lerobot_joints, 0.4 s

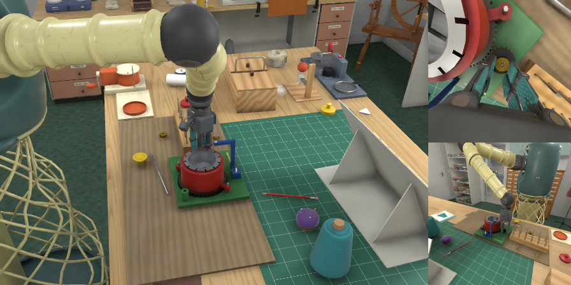R joints 107 40 41 117 -95 -50 64, 617 -202 67, 0 0 -100, -14 99 0, 26. Torso joints 847. Base. Camera 218 -1276 919, 31 75 -58, 92 -38 0
{"j1.pos": 107.0, "j2.pos": 40.4, "j3.pos": 40.6, "j4.pos": 116.6, "j5.pos": -95.1, "j6.pos": -50.3, "j7.pos": 64.4, "grip.pos": 23, "t1.pos": 847.2, "forward.pos": 0.0, "left.pos": 0.0, "turn_left.pos": 0.0}

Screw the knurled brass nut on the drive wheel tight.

{"j1.pos": 106.5, "j2.pos": 41.0, "j3.pos": 41.0, "j4.pos": 116.7, "j5.pos": -95.6, "j6.pos": -50.6, "j7.pos": 77.0, "grip.pos": 19, "t1.pos": 847.4, "forward.pos": 0.0, "left.pos": 0.0, "turn_left.pos": 0.0}
